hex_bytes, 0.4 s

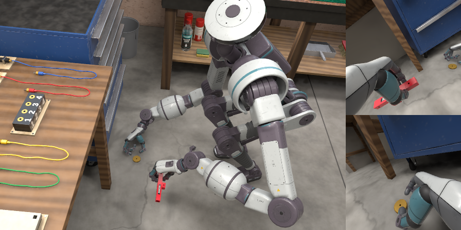R -112 1703 1296, 21 65 -73, -96 0 -28, 25, tips 24 27 135, 25 90 137, 8 54 92. L 40 1457 967, -17 99 2, 98 17 -4, 16, tips 21 -40 153, 30 -76 154, 6 -77 154. Base. Camera 1734, 5 72 70, 100 -7 0

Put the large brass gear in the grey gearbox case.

8117E7875800800800C117FA7DF80C7F582880C800800800800800800800800800FD6800800800800800800800800800800800800
